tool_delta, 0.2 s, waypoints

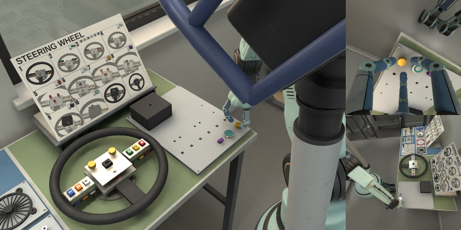R 201 783 813, 0 100 0, -74 0 -68, 37, tips 0 -27 146, 23 13 147, -23 14 147. Base. Camera 823, -3 68 74, 100 5 0

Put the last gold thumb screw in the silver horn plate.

R500499503500500500501t500501501i501499500m501500500 B500500500
